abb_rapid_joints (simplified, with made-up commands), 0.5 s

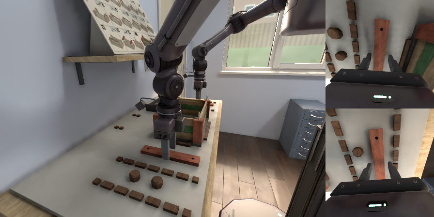R joints 74 39 -110 83 -59 -9 129, 471 -217 45, 0 0 -100, 9 -100 0, 48. L joints 71 58 -110 90 -53 -10 125, 421 336 35, 0 0 -100, 8 -100 0, 50. Torso joints 942. Camera 251 702 323, 43 -83 -34, -89 -45 -3
T_ROB_R: MoveAbsJ [73.7,38.8,-110.0,83.4,-58.5,-9.3,129.1], v10, fine, tool0;
T_ROB_R: g_MoveTo 47.7;
T_ROB_L: MoveAbsJ [70.6,58.3,-110.1,90.1,-53.3,-10.2,125.1], v10, fine, tool0;
T_ROB_L: g_MoveTo 49.7;
Set_torso [942.4];

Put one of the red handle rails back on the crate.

T_ROB_L: MoveAbsJ [69.4,57.3,-110.2,88.2,-52.1,-9.9,124.4], v30, fine, tool0;
